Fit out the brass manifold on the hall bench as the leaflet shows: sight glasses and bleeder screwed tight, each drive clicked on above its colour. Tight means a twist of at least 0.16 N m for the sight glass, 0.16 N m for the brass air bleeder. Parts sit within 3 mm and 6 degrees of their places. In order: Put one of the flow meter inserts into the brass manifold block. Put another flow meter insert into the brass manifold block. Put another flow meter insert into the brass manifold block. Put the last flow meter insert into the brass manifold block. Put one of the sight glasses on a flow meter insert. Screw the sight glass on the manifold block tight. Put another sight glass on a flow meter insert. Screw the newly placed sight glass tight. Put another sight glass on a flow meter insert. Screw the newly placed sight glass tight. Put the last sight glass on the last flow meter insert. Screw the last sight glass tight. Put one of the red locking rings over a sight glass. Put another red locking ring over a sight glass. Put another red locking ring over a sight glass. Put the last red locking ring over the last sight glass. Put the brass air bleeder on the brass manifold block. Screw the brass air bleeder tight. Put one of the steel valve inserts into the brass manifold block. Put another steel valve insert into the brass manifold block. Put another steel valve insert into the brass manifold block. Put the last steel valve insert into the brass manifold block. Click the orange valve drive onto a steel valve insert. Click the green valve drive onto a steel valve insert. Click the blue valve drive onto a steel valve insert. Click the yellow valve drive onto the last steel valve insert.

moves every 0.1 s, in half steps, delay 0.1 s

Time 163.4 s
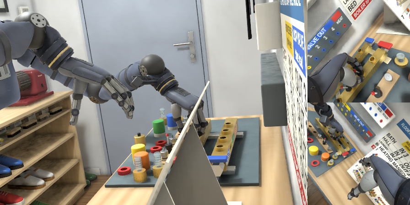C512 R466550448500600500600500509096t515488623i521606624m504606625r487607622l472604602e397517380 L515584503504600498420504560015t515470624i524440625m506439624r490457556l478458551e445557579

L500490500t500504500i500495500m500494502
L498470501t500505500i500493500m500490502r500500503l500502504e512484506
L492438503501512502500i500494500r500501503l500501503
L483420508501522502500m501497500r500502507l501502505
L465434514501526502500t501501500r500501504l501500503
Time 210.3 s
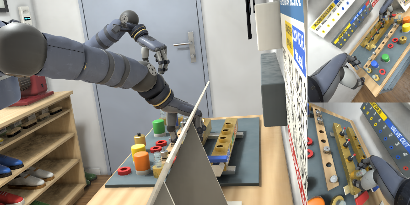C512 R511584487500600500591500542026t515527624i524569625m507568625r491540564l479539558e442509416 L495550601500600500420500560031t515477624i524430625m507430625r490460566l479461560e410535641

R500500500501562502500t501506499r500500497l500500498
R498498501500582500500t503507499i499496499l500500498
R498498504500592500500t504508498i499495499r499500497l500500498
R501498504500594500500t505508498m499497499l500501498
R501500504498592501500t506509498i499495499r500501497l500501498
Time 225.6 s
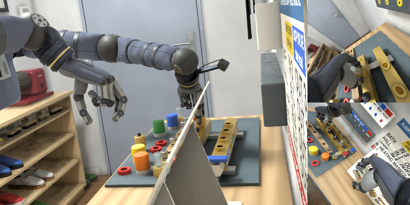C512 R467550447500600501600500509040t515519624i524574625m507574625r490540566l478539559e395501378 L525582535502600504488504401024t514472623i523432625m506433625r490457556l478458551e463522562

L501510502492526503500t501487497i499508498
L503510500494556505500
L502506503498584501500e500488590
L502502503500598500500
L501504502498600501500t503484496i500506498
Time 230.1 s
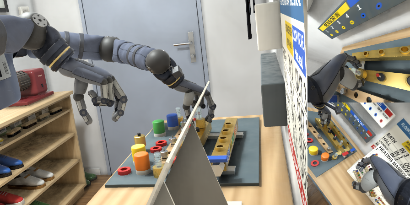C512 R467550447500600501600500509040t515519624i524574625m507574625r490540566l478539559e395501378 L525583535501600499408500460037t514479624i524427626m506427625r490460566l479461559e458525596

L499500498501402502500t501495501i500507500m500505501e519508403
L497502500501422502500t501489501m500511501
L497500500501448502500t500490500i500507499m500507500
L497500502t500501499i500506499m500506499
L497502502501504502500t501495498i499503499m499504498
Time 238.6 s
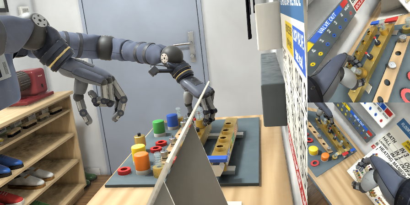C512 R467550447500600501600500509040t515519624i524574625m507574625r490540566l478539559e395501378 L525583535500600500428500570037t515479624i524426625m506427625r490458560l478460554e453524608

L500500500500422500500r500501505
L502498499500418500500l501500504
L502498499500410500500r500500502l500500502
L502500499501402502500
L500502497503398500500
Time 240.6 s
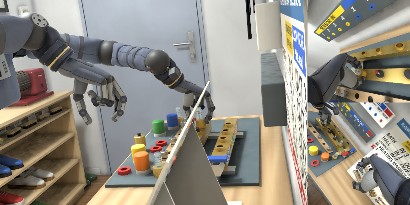C512 R467550447500600501600500509040t515519624i524574625m507574625r490540566l478539559e395501378 L525584535499600500401499487024t517473624i523434624m506434625r490460559l479460553e457528597

L501500504499590498500
L502502503499582498500e490478530
L502502503499576498500t497488497r499499499l500499499
L504500505500574500500
L505500504498572501500
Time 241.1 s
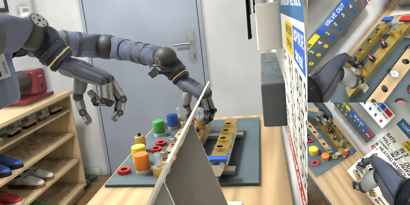C512 R466550447500600501600499509040t515519624i524574625m507574625r490540566l478539559e395500378 L525584535500600501421499562024t517473624i524434624m506433625r490459557l478459551e453523608

L505502504497570500500t496488497r500498499
L502500503499572498500
L502500503499576498500
L504502502500582500500
L506502501500586500500
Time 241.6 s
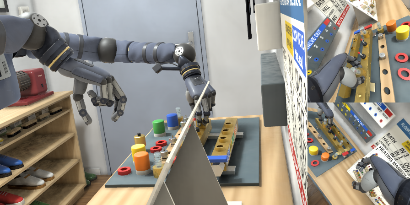C512 R466550447500600501600499509040t515519624i524574625m507574625r490540566l478539559e395501378 L525584535500600501487499599024t516472624i524434625m506433625r490457556l478458551e457526598

L506502501498576501500
L504502499498556501500
L503502500500530500500t495489497
L502500499
hold
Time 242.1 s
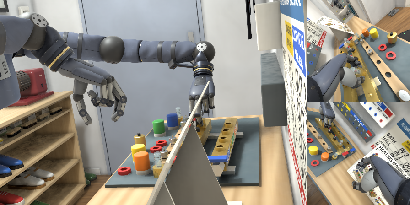C512 R467550447500600501600499509040t515519624i524574625m507574625r490540566l478539559e395501378 L525584535500600500529500596024t516472624i524434625m506433625r490457556l478458551e462525580

hold
L504502499499490498500t497492498i500503500m500506498
L504502499499476498500t499497500i500501500m500502500
L504502499500450500500t500501500i500499500m500499500e480508576
L504502499500426500500t500502500i500497500m500498500
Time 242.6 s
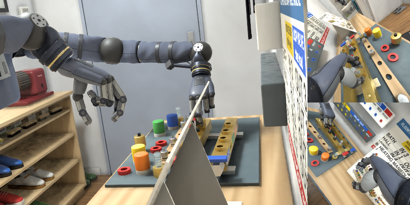C512 R466550447500600501600499509040t515519624i524574625m507574625r490540566l478539559e395501378 L525584535500600500517500599025t515474624i524434625m506432625r490457556l478458551e461526585

L503502500499418498500t500503500i500496500m500497500
L502500499499422498500t500503500i499496500m500496500e472490572
L499498498497424500500t500504500
L499496498497428500500r500500503l500500503
L499498498499432498500r500500504
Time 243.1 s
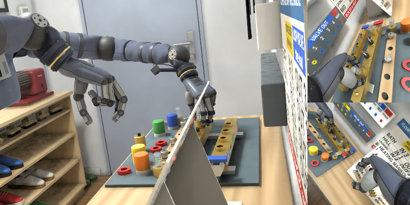C512 R467550447500600501600500509040t515519624i524574625m507574625r490540566l478539559e395501378 L525584535500600501446499584035t515478624i523428625m506427625r490457556l478458551e454524605

L500500500500432500500t500501500r500501504l501502505
L500502500500428503500t500501500i500499500r500504504l500501503
L500498500500426500500r500502505l501502504
L499498498499422498500r500502503
L502500499500410500500r500500502l501501503
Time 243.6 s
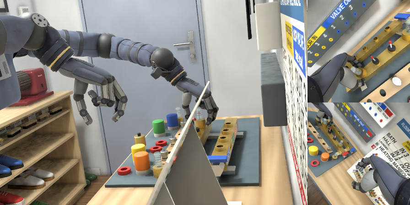C512 R467550447500600501600500509040t515519624i524574625m507574625r490540566l478539559e395501378 L525584535500600500405500532038t515479624i523427625m506427625r490460564l479460558e454522608

L502500499501400502500r500500502
L500500500501398502500e528516424
L500500500503398500500
L500500500503398500500
L497500500501404502500t500494500i500505500m500506500e519510403
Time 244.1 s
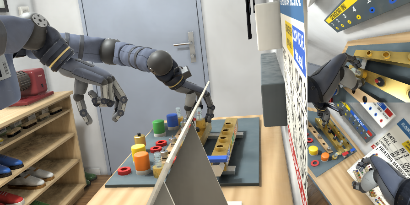C512 R467550447500600501600500509040t515519624i524574625m507574625r490540566l478539559e395501378 L525583535500600499418500443038t515480624i523427625m506427625r490460566l479461560e459527591

L497500500501422502500t500489500i500511500m500511500
L497500500501448502500t500498500i500500501m500501500
L498502501501476502500t501494499i500499500m500500499r500500498l500500498
L498502501501502502500t503489497i500501499m500502498r500500497l500500497
L500500503501528502500t502487497i499504499m500504498r500500497l501500497
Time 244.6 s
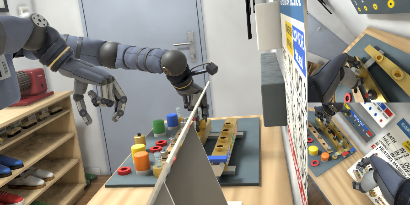C512 R467550447500600501600500509040t515519624i524574625m507574625r490540566l478539559e395501378 L525583535500600500454500411027t514474624i523432625m506432625r490460564l479461558e462528574

L502500503500550500500t502486497i499506499m500507498r500500497l501499497e497492552
L502500503500572500500r500500497
L501500502500590500500i500505499r500500497l500500498
L501500502498598501500r500500497l500500498e479484591
L501500502498600501500t500486496i500504499l500500498
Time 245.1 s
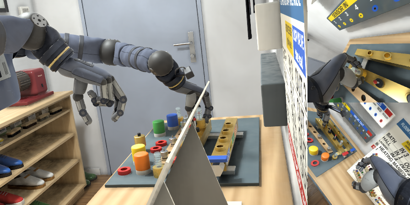C512 R467550447500600501600500509040t515519624i524574625m507574625r490540566l478539559e395501378 L525584535500600500412500453025t515474624i523433625m506434624r490460560l479460555e460527589

L501502502500600500500r500499498l500499498
L501502502499596498500e478484560
L501502502497588500500
L501502502498580501500t499486497r500499499l500499499e489474531
L503500500499574498500
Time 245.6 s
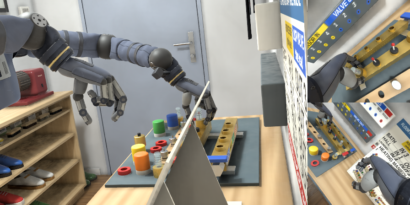C512 R467550447500600501600500509040t515519624i524574625m507574625r490540566l478539559e395501378 L525584535499600501410499544025t516473624i524433625m507433625r490459557l478459552e454521608

L503500500499570498500
L503500500497570500500t498487496r499499499l500499499
L503502500498570501500
L503502500500572500500
L503500500499574498500
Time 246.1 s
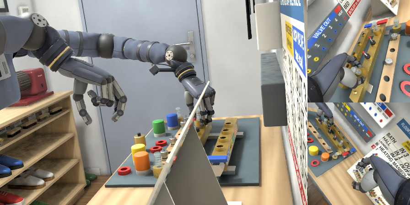C512 R466550447500600501600500509040t515519624i524574625m507574625r490540566l478539559e395501378 L525584535499600501451499587025t515473624i524433625m507433625r490458556l478458551e454522607

L503502500499582498500
L502502499500588500500
L502502499498576501500
L500500500498558501500t498490498m500504499r500499500
L500500500500524500500t499496500i500502500m500502500
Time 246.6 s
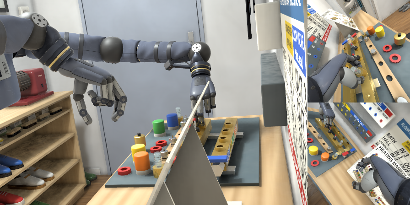C512 R467550447500600501600500509040t515519624i524574625m507574625r490540566l478539559e395501378 L525584535500600500520500598025t515472624i524432625m507433625r490458556l478458551e461525587

L500502500500490500500t500501500i500499500m500499500r500501500
L500502503500454500500t501501500i500497500m500498500r500501500
L500502503500426500500t501502500i500496500m500497500
L498500501499418498500t501503500i500496500m500496500e467498595
L499498498499420498500
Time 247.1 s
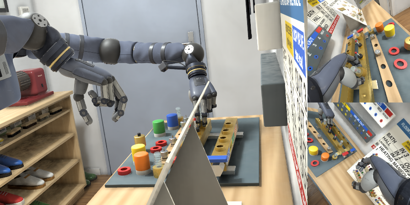C512 R467550447500600501600500509040t515519624i524574625m507574625r490540566l478539559e395501378 L525584536500600501486499599031t515475624i524429625m507430625r490458556l478458551e458527595

L499496498499424498500
L499498498497428500500t500502500m500499500r500502502l500501501
L500500497498432501500t500502500r500501506l501503503
L499500498500432500500t500502500r500501505l501502506
L500500500500428500500l500501503
